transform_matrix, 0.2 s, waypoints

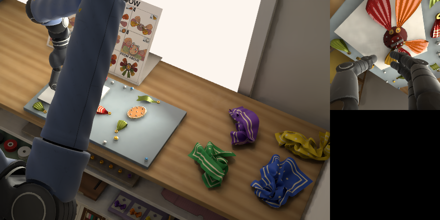R 636 73 65, -15 -31 -94, 81 -58 7, 33, tips 0 -32 176, 15 21 177, -15 26 178. Camera -436 -730 1416, 63 27 -73, 47 -88 8
matrix: 0.568 0.809 -0.147 0.636 0.749 -0.583 -0.314 0.073 -0.340 0.069 -0.938 0.065; gripper: 0.033; thumb: 0.000 -0.032 0.176; index: 0.015 0.021 0.177; middle: -0.015 0.026 0.178

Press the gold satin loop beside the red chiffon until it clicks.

matrix: 0.569 0.809 -0.146 0.637 0.749 -0.583 -0.314 0.073 -0.340 0.069 -0.938 0.063; index: 0.015 0.022 0.178
